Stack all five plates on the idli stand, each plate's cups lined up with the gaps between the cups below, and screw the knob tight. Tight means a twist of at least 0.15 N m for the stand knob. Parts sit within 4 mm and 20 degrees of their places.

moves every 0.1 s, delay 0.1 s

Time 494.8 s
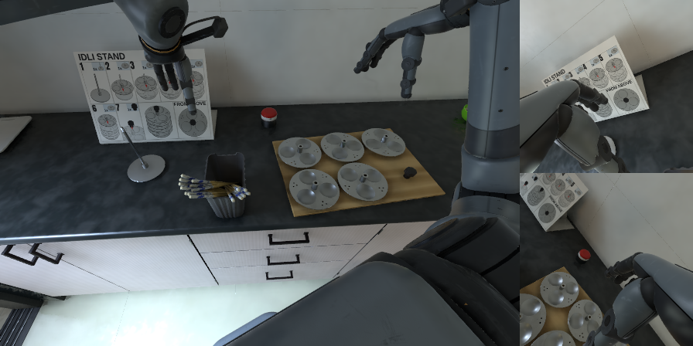C551 R569555360500600499455501589096t517487622i529606624m506607625r482607621e604585300 L461569364498600501543501410096t517513622i529394623m506393625r482393621e415515272

hold
R500498500 L500498500
R500492500e500492500 L500492500e500492500
R500483500e500484500 L500483500e500483500
R500476499e500477501 L500476499e500478500
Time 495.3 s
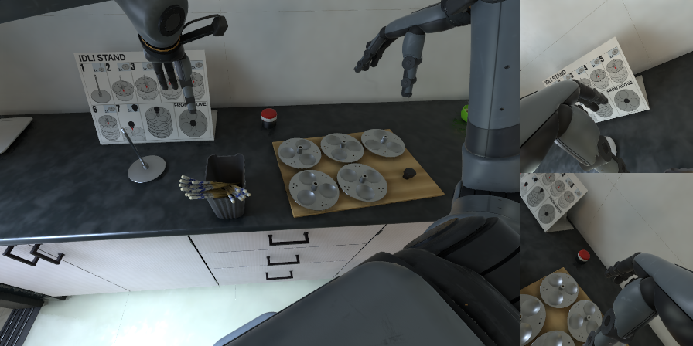C551 R569555360500600498455501589096t517487622i529606624m506607625r482607621e604585300 L461569364498600500543501410096t517513622i529394623m506393625r482393621e416516272

R500474499e500476502 L500474499e500478499
R500475499e500476502 L500475499e500478499
R500479500e500479500 L500480500e500479500
R500480500e500480499 L500481500e500479500
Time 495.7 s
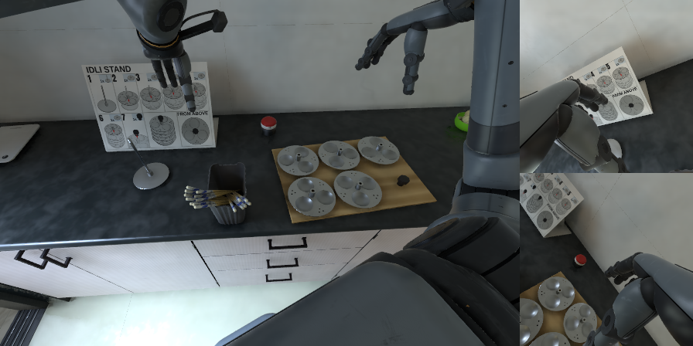C551 R569553360500600499455501589096t517487622i529606624m506607625r482607621e604584301 L461567364498600501543501410096t517513622i529394623m506393625r482393621e416515272

R499479500e500479500 L500479500e500479500
R499479500e500479500 L500479500e500480500
R500481500e500481499 L500480500e500480500
R500485500e500484496 L500485500e499481501
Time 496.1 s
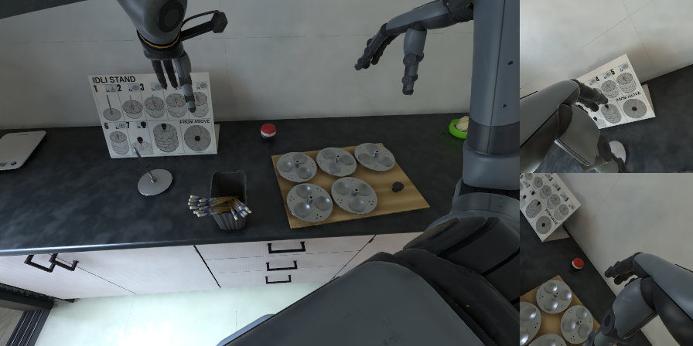C551 R569553360500600499455501589096t517487622i529606624m506607625r482607621e604584301 L461567364498600500543501410096t517513622i529394623m506393625r482393621e416515272

R500493500 L500493500
hold
R500500500
hold
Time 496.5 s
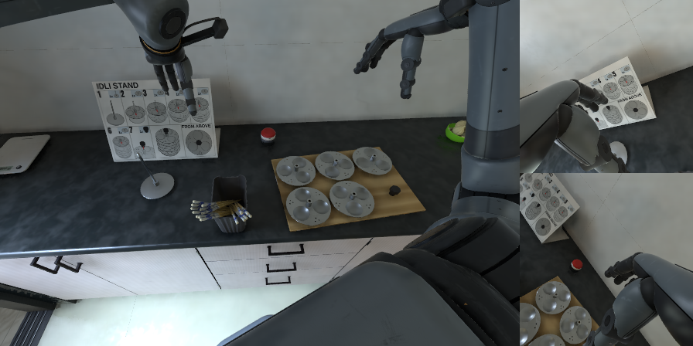C551 R569555360500600499455501589096t517487622i529606623m506607625r482607621e604585300 L461569364498600500543501410096t517513622i529394623m506393625r482393621e415515272

hold
hold
Rm500496500
Rm500476498r501485501
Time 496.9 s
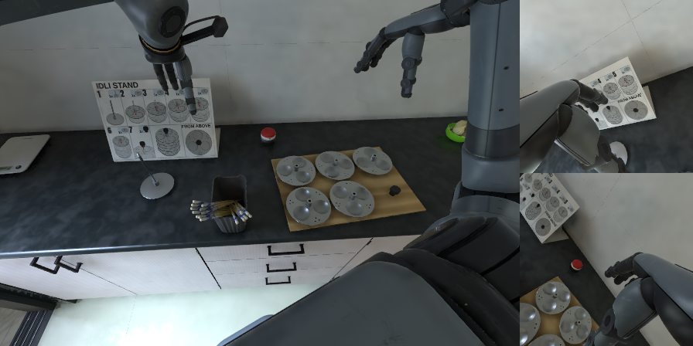C551 R569555360500600499455501589096t517487622i529606623m506607625r482607621e604584300 L461569364498600500543501410096t517513622i529394623m506393625r482393621e415515272

Rm500450481r504457493
Ri500499500m500445457r505438466
Rm500465457r503452449
Rm500487474r501478458
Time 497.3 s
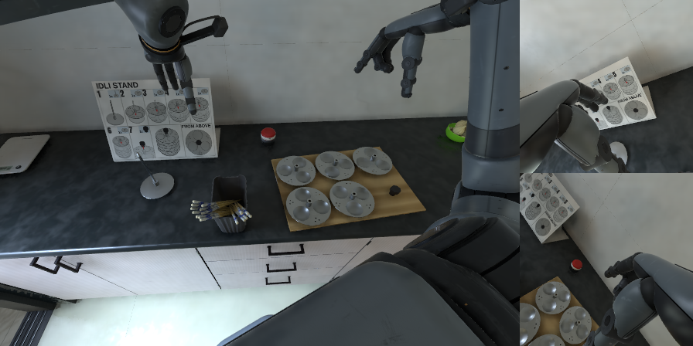C551 R569555360500600499455501589074t517487622i529605624m506549594r487550601e604584300 L461569364498600500543501410096t517513622i529394623m506393625r482393621e415515272

Rm500497492r500496480
Rm500499495r500499493
Rt500501500r500500496 L499500499
R501504499500500501500 L494500497500499499500
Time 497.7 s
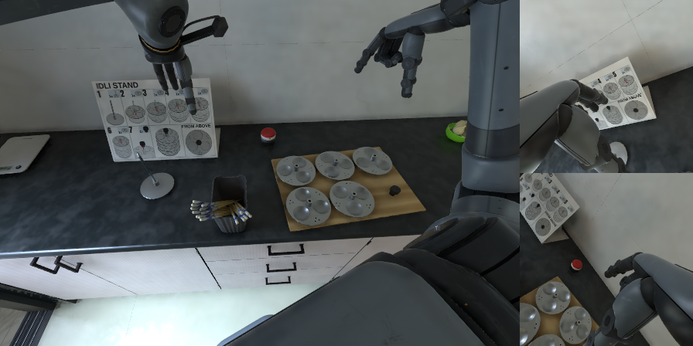C551 R569555360500600499455501589071t517487622i529605624m506544577r487540569e604584300 L461569364498600500543501410096t517513622i529394623m506393625r482393621e415515272

R502509498499500502500t500503501i500498501e504505490 L487500493500498497500
R503516498499500502500e508506482 L478501489500498494500
R504522497498500503500t500504501i500496501e509508476 L469503486499497492500
R505527497498500504500e510510471 L460505483499496490500
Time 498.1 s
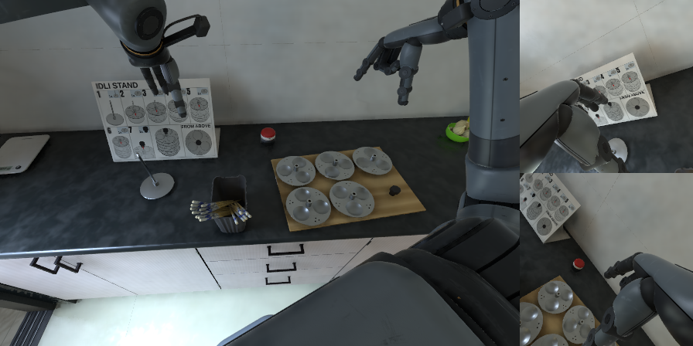C551 R570560359497600497455501589067t517490623i529603624m506544575r487540567e605586296 L454570361504600500545498411096t517513622i529394623m506393625r482393621e410515268

R506532498498500505500t500501500i500497500e512509465 L455507481499495489500
R508534498497500506500t500503501i500498501e513506463 L453510479499494488500
R509534497497500506500t500508502i500493502m500500499r500500499e508507466 L455513479499494488500
R509535497497500506500t500505500i500495500m500500499 L458516480499495489500
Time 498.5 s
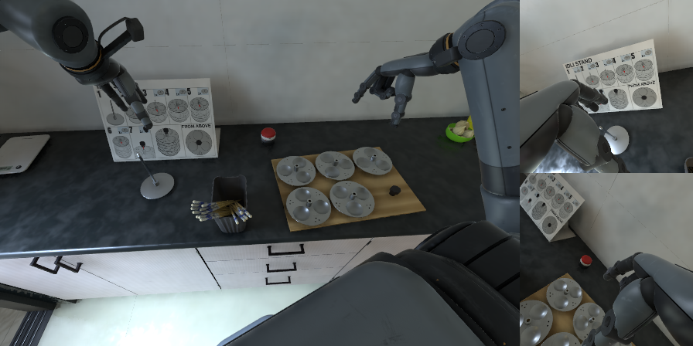C551 R573574359489599493455501589062t517493624i528600625m506544575r487540567e610590282 L436573353521598500551489415096t517513622i529394623m506393625r482393621e395520256

R509536498497500506500t500508501i500493501m500500499r500500499 L460517481499495489500
R508536498497500505500t500497499i501504499m500500501r500501500 L461518483499495488500
R507536497498500505500t500501499i500500499m500500501 L462519484499494488500
R507535497498500505500t500501499r500500501 L463519484499494488500
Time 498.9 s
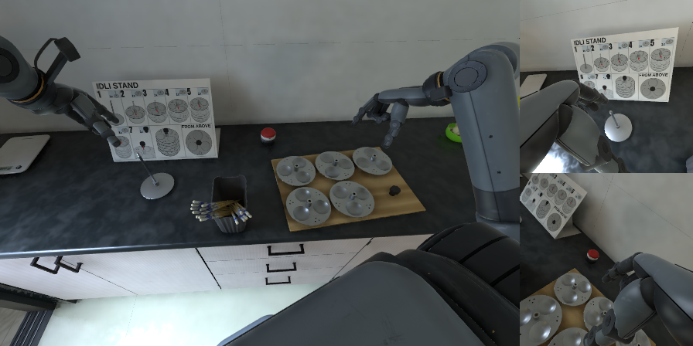C551 R577590357481598489455501589055t517498624i528596626m506544575r487540566e608597272 L419580345537593502555479419096t517513622i529394623m506393625r482393621e385527242

R508535497497500505500i500497499 L465519485499495488500
R508535497497500506500t500505500i500496500 L467521486499495489500e492512479
R508536499497500506500t499505500i499495500 L468525487499494489500
R508535500497500505500t499505500i499494500 L469529488500494488500
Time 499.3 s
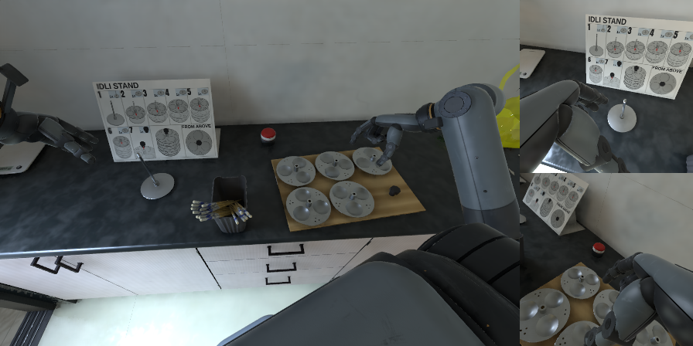C551 R580606356472595485454501589049t517502624i528591625m506544575r487540567e604603264 L405590339553585504557468424096t517513622i529394623m506393625r482393621e380534231

R507535500497500505500t500505500i500495500 L470533489500495488500
R507535498498501505500t500504500i499495500 L471536490499495489500
R507535497498501505500t500504500i499495500 L472539490499495489500
R509536497497500506500t500503500i500495500 L473542491499494489500
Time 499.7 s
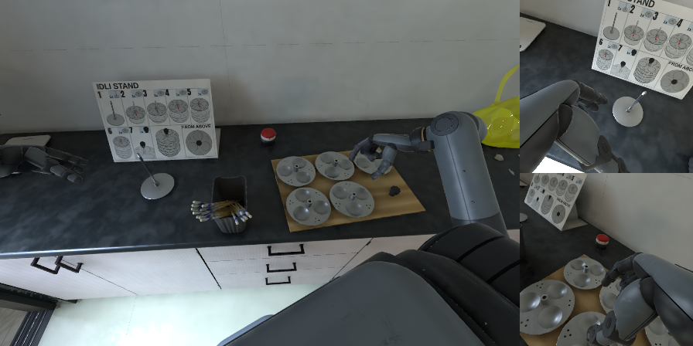C551 R583621355465592481455501589040t517508624i527585625m506544575r487540567e601606260 L392604334566575508556458429096t517513622i529394623m506393625r482393621e378542226

R510535498497500506500t500503500i499495500 L474542492500494489500
R508531499498500505500i499495500 L478540494500495490500
R505527499498500504500t500503500i500495500 L481537495500496491500e501523505
R503521499498500503500 L486529497500497493500
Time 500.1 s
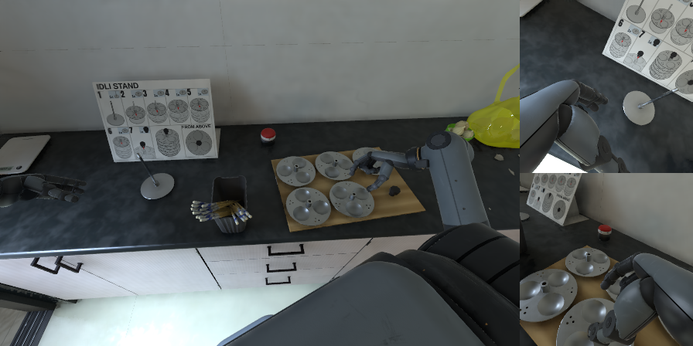C551 R586636355457588478454500589034t517511624i526578625m506544575r487540567e598609258 L382621331576563512554448433096t517513622i529394623m506393625r482393621e377554225

R503515499t500503500 L491521498500497495500
R503507499500500501500t500504500 L496510499
Rt500501500i500498500
Rt500507500i499492499m500500498r500500498
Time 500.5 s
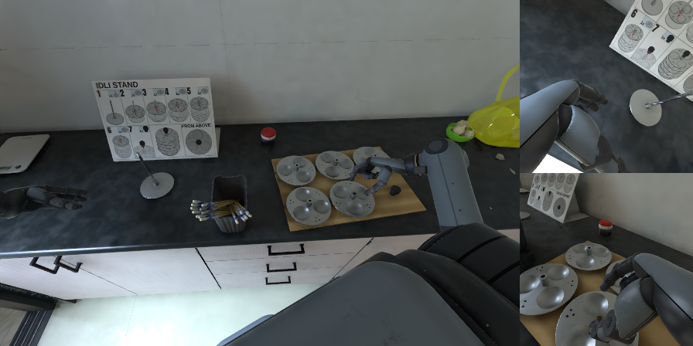C551 R587640354455586477454500589029t517515624i526576625m506544575r487540567e597610259 L379627331580558515552445435096t517513622i529394623m506393625r482393621e378559227

R500500500t500501500i500499500m500500499r500500499 L500500499
Rt500501500i500502500m500500501
R500502500499500499500m500500501r500500501
R500505500t500501500
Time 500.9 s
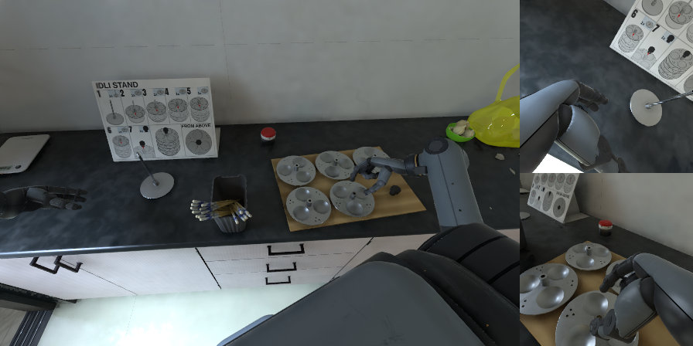C551 R587640354455586477454500589025t517517624i526573625m506544574r487540566e597610259 L379627330580559515552445435096t517513622i529394623m506393625r482393621e378559227

R500509500498500499500t500501500
R500513501497500498500t500502500i500499500
R500515501496500498500t500504500i500497500
R500518501496500498500t500501500i500499500
